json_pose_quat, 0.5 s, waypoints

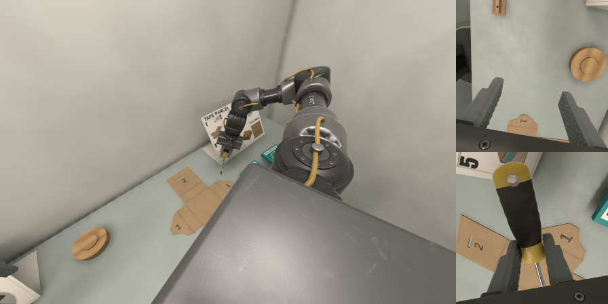R 396 -529 165, 21 10 -97, -89 -39 -23, 27. L 483 145 330, 0 -1 -100, 95 -32 0, 67. Base. Head -58 46. Camera 93 -69 751, 37 -59 -72, -85 -53 0
{"right": {"position": [0.396, -0.529, 0.165], "rotation": [0.100, -0.833, 0.542, -0.058], "gripper": 0.027}, "left": {"position": [0.483, 0.145, 0.330], "rotation": [0.002, 0.813, 0.583, -0.001], "gripper": 0.067}, "base": [0.000, 0.000, 0.000], "head": [-1.013, 0.804]}

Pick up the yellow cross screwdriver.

{"right": {"position": [0.449, -0.383, 0.194], "rotation": [0.188, -0.931, 0.284, -0.127], "gripper": 0.000}, "left": {"position": [0.507, 0.117, 0.342], "rotation": [0.000, 0.865, 0.502, 0.001], "gripper": 0.056}}
